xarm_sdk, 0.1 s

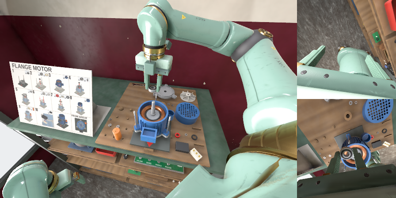R 429 -250 1076, 1 0 -100, -82 -57 0, 34. L 402 191 750, 0 0 -100, 0 -100 0, 110. Base. Head -34 43. Camera 158 -47 1323, 61 -41 -68, -56 -83 0
right.set_servo_cartesian([428.8, -249.6, 1075.8, -179.7, -0.2, -55.3])
right.set_gripper_position(261)
left.set_servo_cartesian([401.8, 191.1, 749.5, -180.0, 0.1, 0.0])
left.set_gripper_position(850)
base.move(0.0, 0.0, 0.0)
head.move(-34.0, 42.5)

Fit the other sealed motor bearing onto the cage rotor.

right.set_servo_cartesian([390.2, -224.8, 1093.4, -180.1, 0.1, -55.3])
right.set_gripper_position(173)
left.set_servo_cartesian([401.8, 191.1, 749.6, -180.0, 0.0, 0.0])
base.move(-0.1, 0.0, 0.0)
